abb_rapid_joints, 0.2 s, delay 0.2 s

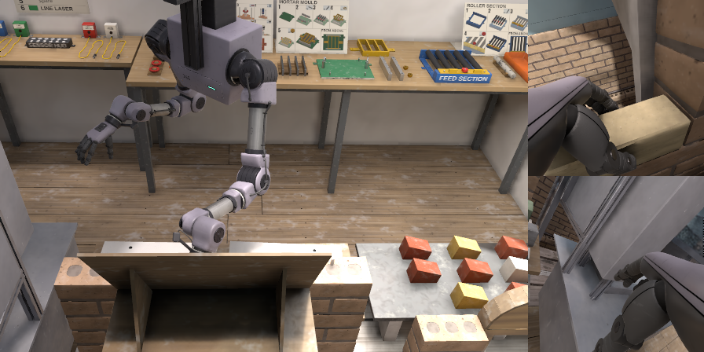R joints -28 1 138 0 -53 1, 371 -273 191, 34 0 -94, 94 0 34, 96, tips 15 -12 123, 26 105 124, 5 106 125, -16 106 122, -40 102 103. L joints 20 17 82 7 -56 48, 634 407 168, 33 -29 -90, -75 -65 -7, 51, tips 15 -10 125, 23 -76 125, 5 -77 125, -13 -77 122, -35 -78 109. Torso joints 458. Base. Camera 1156 1075 1297, -63 -46 -63, -61 79 3
T_ROB_R: MoveAbsJ [-27.7,0.7,137.7,0.1,-52.9,0.6], vmax, fine, tool0;
T_ROB_R: g_MoveTo 96.0;
T_ROB_R: Set_thumb [15.1,-12.1,123.1];
T_ROB_R: Set_index [25.9,105.5,124.4];
T_ROB_R: Set_middle [5.0,106.4,125.3];
T_ROB_R: Set_ring [-16.1,106.3,121.7];
T_ROB_R: Set_little [-39.7,102.1,103.1];
T_ROB_L: MoveAbsJ [20.0,17.0,82.4,7.2,-56.1,48.4], vmax, fine, tool0;
T_ROB_L: g_MoveTo 51.5;
T_ROB_L: Set_thumb [15.0,-10.1,124.7];
T_ROB_L: Set_index [23.1,-76.4,125.5];
T_ROB_L: Set_middle [5.0,-76.7,125.4];
T_ROB_L: Set_ring [-13.4,-76.8,121.8];
T_ROB_L: Set_little [-34.5,-77.7,109.1];
Set_torso [458.1];
Set_base [0.0,0.0,0.0];

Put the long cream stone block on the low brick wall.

T_ROB_R: MoveAbsJ [-27.9,0.9,137.7,0.1,-52.8,0.7], vmax, fine, tool0;
T_ROB_R: Set_thumb [15.0,-12.0,123.1];
T_ROB_R: Set_index [25.9,105.4,124.4];
T_ROB_R: Set_middle [5.0,106.3,125.3];
T_ROB_R: Set_ring [-16.1,106.2,121.8];
T_ROB_R: Set_little [-39.7,102.0,103.2];
T_ROB_L: MoveAbsJ [19.7,18.2,88.9,9.3,-62.2,45.4], vmax, fine, tool0;
T_ROB_L: g_MoveTo 55.1;
T_ROB_L: Set_thumb [14.8,-8.1,124.5];
T_ROB_L: Set_index [23.2,-79.4,125.6];
T_ROB_L: Set_middle [5.0,-80.0,125.5];
T_ROB_L: Set_ring [-13.5,-79.9,121.9];
T_ROB_L: Set_little [-35.2,-81.2,109.1];
Set_base [0.0,-0.2,0.0];
